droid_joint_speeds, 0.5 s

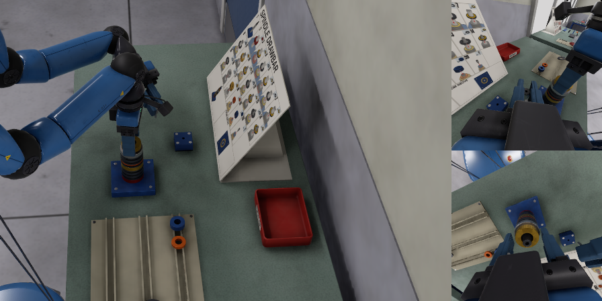R joints -45 29 71 0 -100 -125, 451 160 1003, 0 0 -100, 18 98 0, 59. L joints 34 10 76 70 -95 -97, 518 259 1019, 43 -83 -34, -89 -46 0, 14. Torso joints 845. Base. Camera 451 -1014 2175, 14 69 -71, 99 -13 6

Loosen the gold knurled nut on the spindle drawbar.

[0.00, -0.01, 0.01, 0.00, 0.01, 1.99, 0.37, 0.00, 0.00, 0.00, 0.00, 0.00, 0.00, 1.00, 0.000, 0.000, 0.000, 0.000]
